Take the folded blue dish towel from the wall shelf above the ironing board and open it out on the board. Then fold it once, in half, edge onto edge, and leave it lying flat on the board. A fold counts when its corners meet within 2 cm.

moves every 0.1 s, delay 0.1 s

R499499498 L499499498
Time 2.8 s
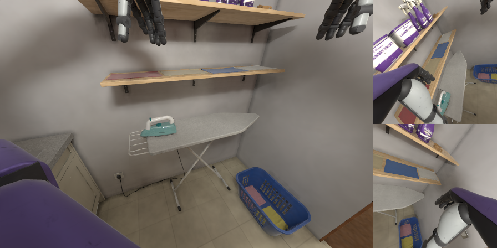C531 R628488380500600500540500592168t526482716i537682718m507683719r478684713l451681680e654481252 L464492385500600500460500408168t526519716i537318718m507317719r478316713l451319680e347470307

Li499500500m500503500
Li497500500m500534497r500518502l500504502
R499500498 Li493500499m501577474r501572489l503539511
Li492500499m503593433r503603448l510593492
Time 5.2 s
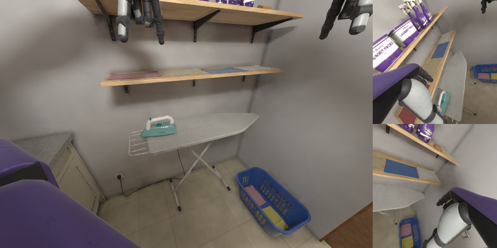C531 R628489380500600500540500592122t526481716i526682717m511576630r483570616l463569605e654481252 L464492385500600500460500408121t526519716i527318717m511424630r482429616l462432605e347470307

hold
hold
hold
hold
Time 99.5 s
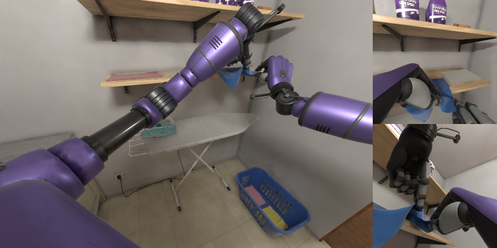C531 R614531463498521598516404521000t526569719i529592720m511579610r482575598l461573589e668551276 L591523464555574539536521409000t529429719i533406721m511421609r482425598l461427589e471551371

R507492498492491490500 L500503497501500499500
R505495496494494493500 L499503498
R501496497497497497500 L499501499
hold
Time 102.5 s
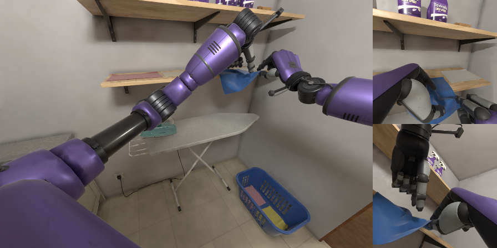C531 R617530463490534593497406534000t526569719i529592720m511579610r482575598l461573589e673540270 L592525463557572539536521409043t527466718i526368719m511424629r483429610l462431599e470554371

Li500501500r500500504l501500503
Lr500500503l500500503
Lr500501503l501501502
Ll501501502
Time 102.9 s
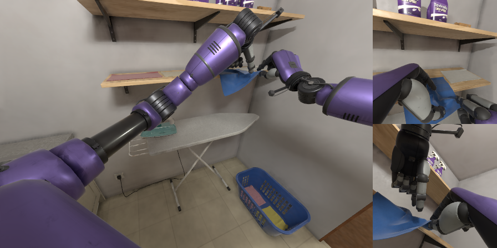C531 R617530463490534593497406534000t526569719i529592720m511579610r482575598l461573589e673540270 L592525463557572539536521409043t526466718i527369719m511424630r483429615l462431603e470554371

hold
hold
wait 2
L499497498
L499492497500500501500
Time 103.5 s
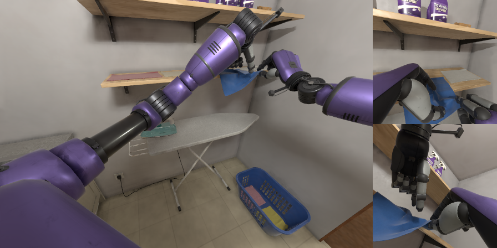C531 R617530463490534593497406534000t526569719i529592720m511579610r482575598l461573589e673540270 L592525463557572539536521409043t526466718i527369719m511424630r483430616l463432604e470554371

L498485496501500502500
L496477494501500503500
L494477490502499504500
L494481484504498506500
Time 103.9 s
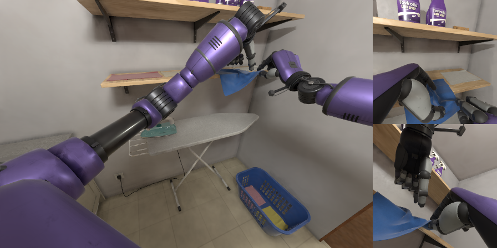C531 R617530463490534593497406534000t526569719i529592720m511579610r482575598l461573589e673540270 L591520462555573540535523409043t526466718i527369719m511424630r483430616l463432604e471550370

L494491476507497509500e505493497
L493500469510496512500e503498499
L491507465511495514500
L490509464510495515500
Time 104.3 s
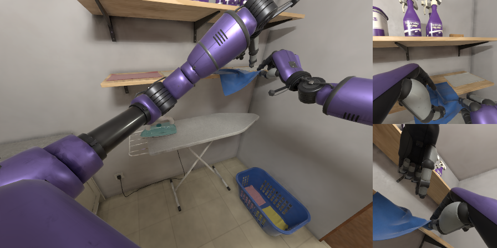C531 R617530463490534593497406534000t526569719i529592720m511579610r482575598l461573589e673540270 L587515453544575549536536414043t526466718i527369719m511424630r483430616l463432604e470546370

L491510464509495516500
L491510464508495517500
L493509469507496515500e506495497
L495506477504497511500
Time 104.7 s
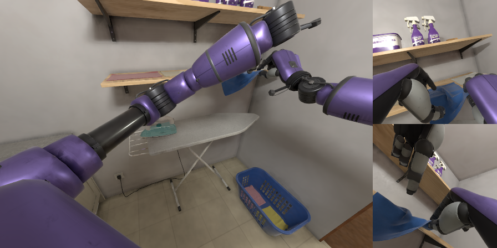C531 R617530463490534593497406534000t526569719i529592720m511579610r482575598l461573589e673540270 L581519439524572566532558425043t526466718i527369719m511424630r483430616l463432604e470547371

L496504487500498507500
L498500494498499504500
hold
hold
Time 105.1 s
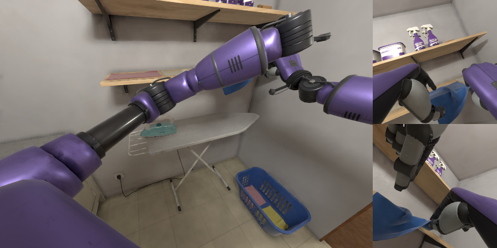C531 R617529463490534593497406534000t526569719i529592720m511579610r482575598l461573589e673539270 L579520433514570570528565430043t526466718i527370719m511424630r483430616l463432604e470544370

hold
hold
hold
L499500499
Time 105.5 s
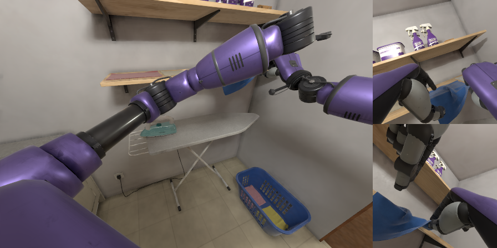C531 R617529463490534593497406534000t526569719i529592720m511579610r482575598l461573589e673539270 L579520433513571569528564429043t526466718i527370719m511424630r483430616l463432604e471544370

hold
hold
hold
hold
hold
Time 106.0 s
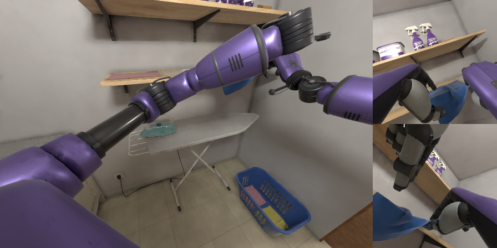C531 R617529463490534593497406534000t526569719i529592720m511579610r482575598l461573589e673539270 L579520433513571569528564429043t526466718i527370719m511424630r483430616l463432604e471544370

hold
hold
hold
hold
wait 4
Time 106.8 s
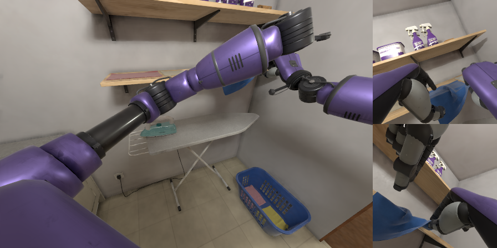C531 R617529463490534593497406534000t526569719i529592720m511579610r482575598l461573589e673539270 L579520433513571569528564429043t526466718i527370719m511424630r483430616l463432604e471544370

hold
hold
hold
hold
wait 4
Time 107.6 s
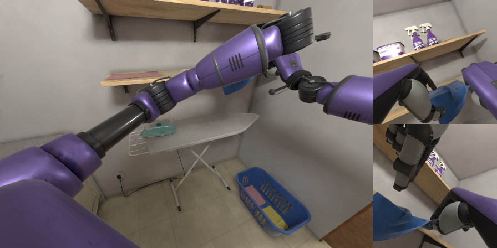C531 R617529463490534593497406534000t526569719i529592720m511579610r482575598l461573589e673539270 L579520433513571569528564429043t526466718i527370719m511424630r483430616l463432604e471544370

hold
hold
hold
hold
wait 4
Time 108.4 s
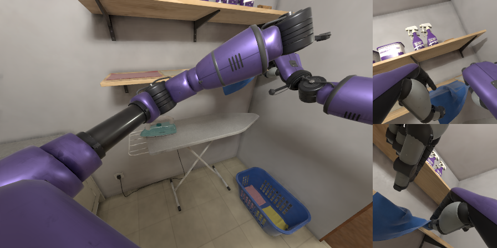C531 R617529463490534593497406534000t526569719i529592720m511579610r482575598l461573589e673539270 L579520433513571569528564429043t526466718i527370719m511424630r483430616l463432604e471544370

hold
hold
hold
hold
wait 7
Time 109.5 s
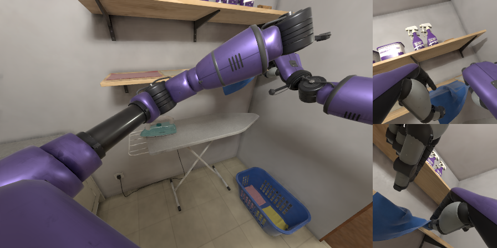C531 R617529463490534593497406534000t526569719i529592720m511579610r482575598l461573589e673539270 L579520433513571569528564429043t526466718i527370719m511424630r483430616l463432604e471544370

hold
hold
hold
hold
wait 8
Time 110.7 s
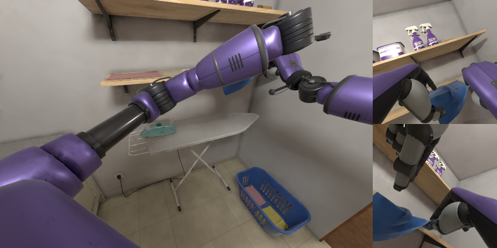C531 R617529463490534593497406534000t526569719i529592720m511579610r482575598l461573589e673539270 L579520433513571569528564429043t526466718i527370719m511424630r483430616l463432604e471544370

hold
hold
hold
hold
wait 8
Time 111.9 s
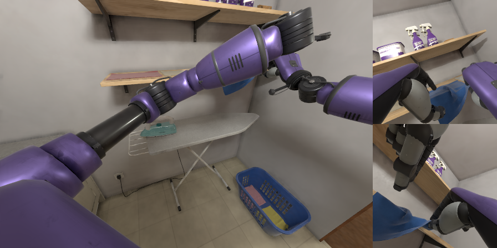C531 R617529463490534593497406534000t526569719i529592720m511579610r482575598l461573589e673539270 L579520433513571569528564429043t526466718i527370719m511424630r483430616l463432604e471544370

hold
hold
hold
hold
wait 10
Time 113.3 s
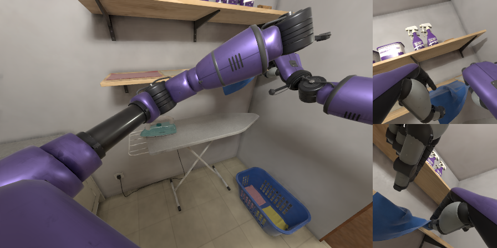C531 R617529463490534593497406534000t526569719i529592720m511579610r482575598l461573589e673539270 L579520433513571569528564429043t526466718i527370719m511424630r483430616l463432604e471544370

hold
hold
hold
hold
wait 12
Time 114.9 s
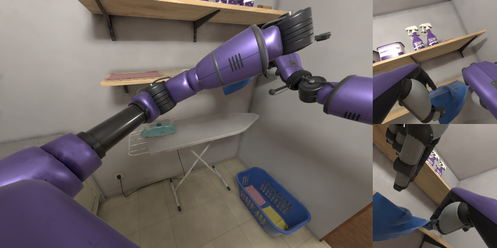C531 R617529463490534593497406534000t526569719i529592720m511579610r482575598l461573589e673539270 L579520433513571569528564429043t526466718i527370719m511424630r483430616l463432604e471544370

hold
hold
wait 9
L497503496502500501500
L494509493505501502500
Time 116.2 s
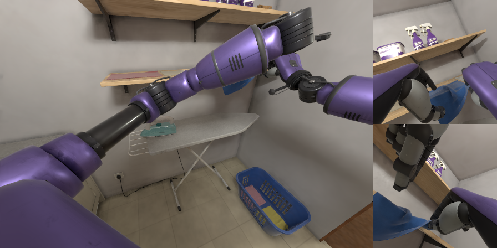C531 R617529463490534593497406534000t526569719i529592720m511579610r482575598l461573589e673539270 L579520433513571569528564429043t526466718i527370719m511424630r483430616l463432604e471544370

L489518490510501504500
L485525488513501505500
L483531486515501506500e476525511
L481533485515501507500e475522510
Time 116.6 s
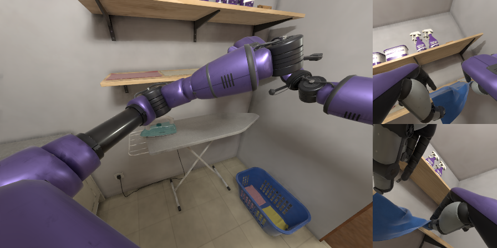C531 R617529463490534593497406534000t526569719i529592720m511579610r482575598l461573589e673539270 L575527430511561578523575438043t526466718i527370719m511424630r483430616l463432604e463550373

L480533484515501508500e474521509
L481535485514501508500e478521507
L482534487513500508500e479519506
L484533489513499508500e485527503
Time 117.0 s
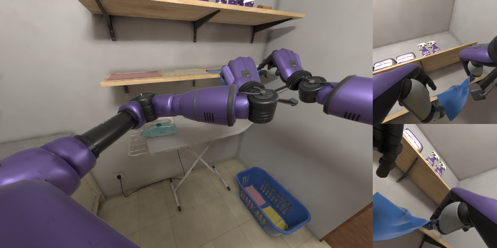C531 R617529463490534593497406534000t526569719i529592720m511579610r482575598l461573589e673539270 L567540424508540591513590459043t526466718i527370719m511424630r483430616l463432604e450558378

L491530494513497507500e494535500
L499528500513494506500e507539496
L508526507513491505500e519540492
L515524512513490504500e527540488
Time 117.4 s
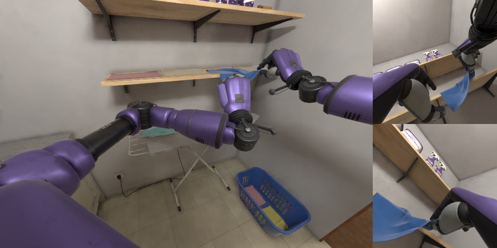C531 R617529463490534593497406534000t526569719i529592720m511579610r482575598l461573589e673539270 L562552422502520598504598480043t526466718i527370719m511424630r483430616l463432604e446569379

L517522514514489504500e530540485
L516521514514490504500e530539483
L516522514514491504500e527538482
L516522515514492504500e527537480
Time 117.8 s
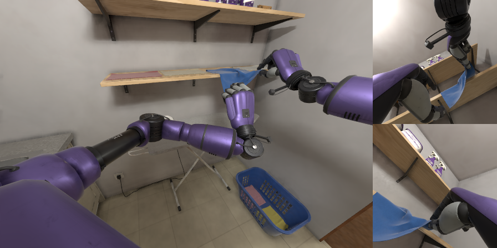C531 R617529463490534594497406534000t526569719i529592720m511579610r482575598l461573589e673539270 L567560428484499599500600501043t526466718i527370719m511424630r483430616l463432604e458583373

L515522515514492505500e530537477
L514520515513492505500e532534474
L513519514512494505500e533530473
L512517512510495504500e534526470
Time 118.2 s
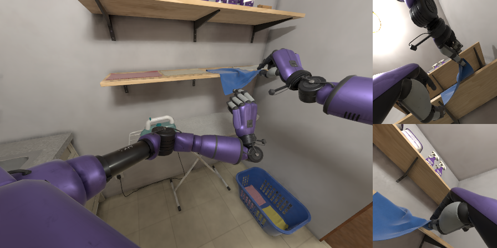C531 R617529463490534594497406534000t526569719i529592720m511579610r482575598l461573589e673539270 L573568435469477592493597522043t526466718i527370719m511424630r483430616l463432604e472596364

L509513509507496504500e531521472
L507508506504498503500e525516476
L503504503501500502500
hold
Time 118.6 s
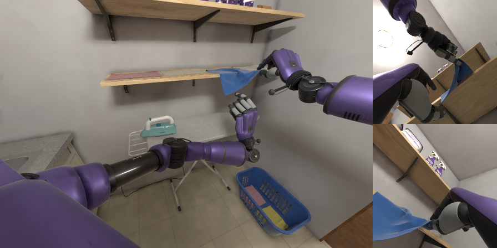C531 R617529463490534594497406534000t526569719i529592720m511579610r482575598l461573589e673539270 L577574440462462584486593535043t526466718i527370719m511424630r483430616l463432604e485604353

hold
hold
hold
hold
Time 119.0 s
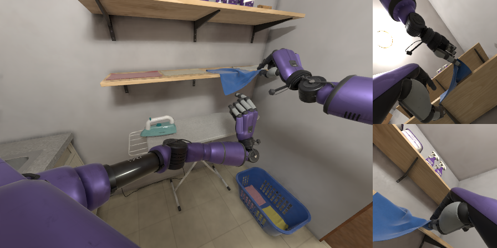C531 R617529463490534593497406534000t526569719i529592720m511579610r482575598l461573589e673539270 L577574440463463585485593534043t526466718i527370719m511424630r483430616l463432604e484605353

L500498498
hold
hold
hold
hold
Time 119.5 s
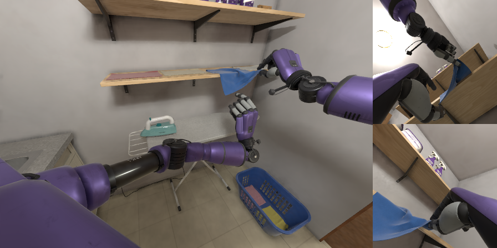C531 R617529463490534593497406534000t526569719i529592720m511579610r482575598l461573589e673539270 L577574440463463585485593534043t526466718i527370719m511424630r483430616l463432604e484605353

hold
hold
hold
hold
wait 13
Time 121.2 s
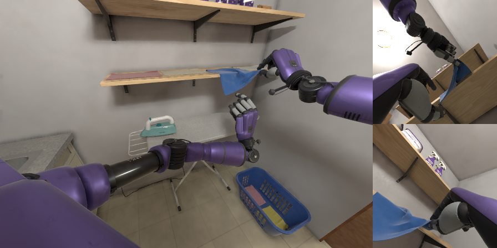C531 R617529463490534593497406534000t526569719i529592720m511579610r482575598l461573589e673539270 L577574440463463585485593534043t526466718i527370719m511424630r483430616l463432604e484605353

hold
hold
hold
hold
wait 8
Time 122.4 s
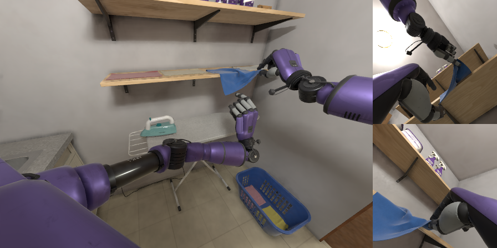C531 R617529463490534593497406534000t526569719i529592720m511579610r482575598l461573589e673539270 L577574440463463585485593534043t526466718i527370719m511424630r483430616l463432604e484605353

hold
hold
hold
hold
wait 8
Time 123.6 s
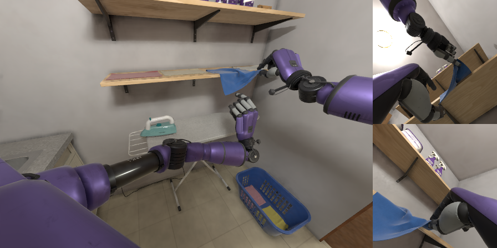C531 R617529463490534593497406534000t526569719i529592720m511579610r482575598l461573589e673539270 L577574440463463585485593534043t526466718i527370719m511424630r483430616l463432604e484605353

hold
hold
hold
hold
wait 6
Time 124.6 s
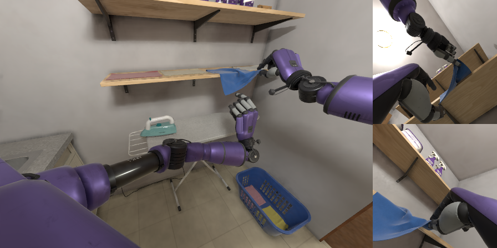C531 R617529463490534593497406534000t526569719i529592720m511579610r482575598l461573589e673539270 L577574440463463585485593534043t526466718i527370719m511424630r483430616l463432604e484605353

L497494502
L495490507
L493485514
L491483518
L489481519
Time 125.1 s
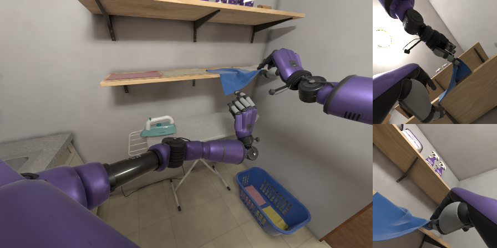C531 R617529463490534593497406534000t526569719i529592720m511579610r482575598l461573589e673539270 L576571444463463585485593534043t526466718i527370719m511424630r483430616l463432604e483603355

L490481518
L492482515
L493483512
L494485510
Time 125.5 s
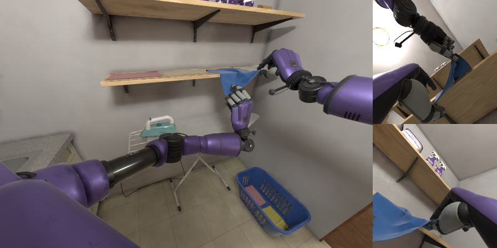C531 R617529463490534593497406534000t526569719i529592720m511579610r482575598l461573589e673539270 L572564452463463585486593534043t526466718i527370719m511424630r483430616l463432604e480599358

L495487508
L496490505
L497492502
hold
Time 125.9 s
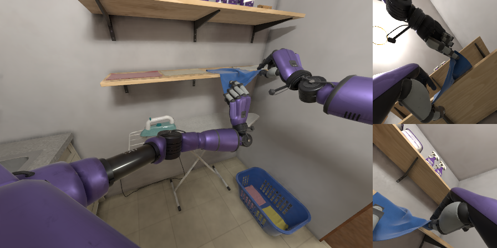C531 R617529463490534593497406534000t526569719i529592720m511579610r482575598l461573589e673539270 L570559457463463585485593534043t526466718i527370719m511424630r483430616l463432604e479596360

hold
L499498498
hold
hold
hold
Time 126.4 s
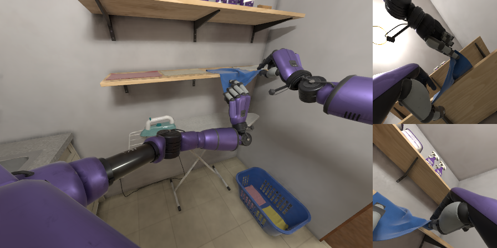C531 R617529463490534593497406534000t526569719i529592720m511579610r482575598l461573589e673539270 L570558457463463585485593534043t526466718i527370719m511424630r483430616l463432604e478596361

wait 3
Lt500495499
Lt500491499i499504500
hold
Lt500494500i500504500
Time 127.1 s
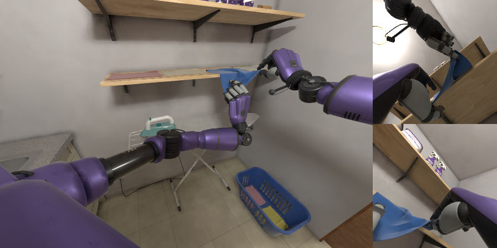C531 R617529463490534593497406534000t526569719i529592720m511579610r482575598l461573589e673539270 L570558457463463585485593534038t526462717i526370719m511424630r483430616l463432604e478596361

Lt500495500i500504500
Lt500495500i500504500
Lt500495500i500504500
Lt500496500i500504500
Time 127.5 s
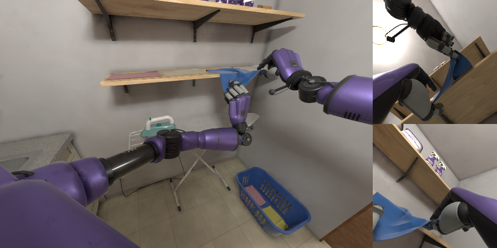C531 R617529463490534593497406534000t526569719i529592720m511579610r482575598l461573589e673539270 L570558457463463585485593534028t526454717i526375719m511424630r483430616l463432604e478596361

Lt500497500i500504500
Lt500497500i499504500
Li499504500
Lt501498500i500505500
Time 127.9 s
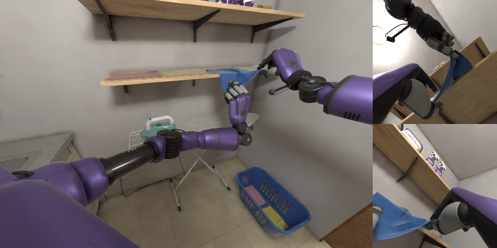C531 R617529463490534593497406534000t526569719i529592720m511579610r482575598l461573589e673539270 L570558457463463585485593534022t526450717i527379719m511424630r483430616l463432604e478596361

Lt500498500i500505500
Lt500497500i500505500
Li500505500
Lt500497501i500506500
